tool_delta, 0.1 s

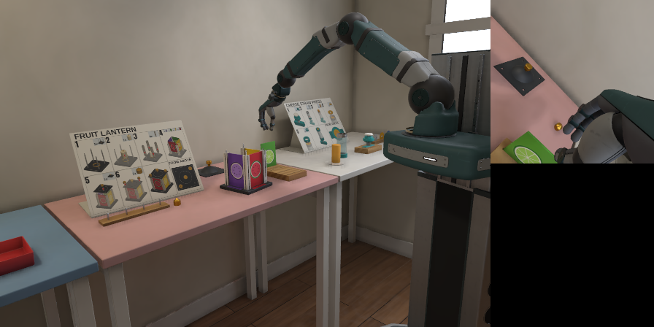R 90 235 1598, 5 100 5, -65 0 76, 21, tips 15 29 124, 22 65 125, 4 65 125. Base. Camera 437, -1 24 97, 100 4 0

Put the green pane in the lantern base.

R501502519500500500501t500500500i500501500m500500500 B500500500
